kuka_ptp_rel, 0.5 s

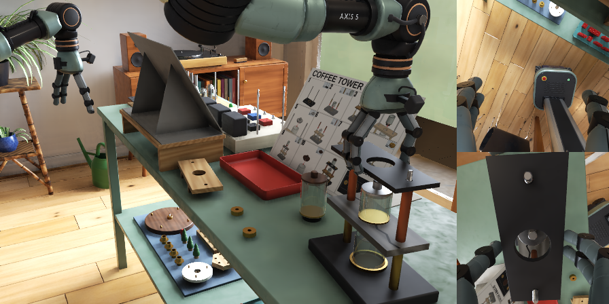R joints 11 53 65 52 -86 -165, 425 -622 229, 0 0 -100, -83 56 0, 80, tips 0 -49 146, 12 47 147, -12 48 147. L joints -4 0 110 0 -106 90, 390 238 194, 0 0 -100, 0 -100 0, 126, tips 0 75 145, 12 -74 147, -12 -74 147. Torso joints 941. Base. Camera -308 -890 525, 72 59 -36, 63 -77 0

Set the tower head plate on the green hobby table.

R: PTP_REL {A1 -0.19, A2 0.06, A3 0.25, A4 0.10, A5 0.01, A6 0.18}
R: GRIP(58.7)
R: SET_thumb({thumb_x 0.0, thumb_y 33.0, thumb_z -4.7})
R: SET_index({index_x 0.0, index_y -28.7, index_z -4.1})
R: SET_middle({middle_x 0.0, middle_y -28.3, middle_z -4.2})
L: PTP_REL {A1 -0.01, A2 0.04, A3 -0.01, A4 0.05, A5 0.01, A6 0.02}
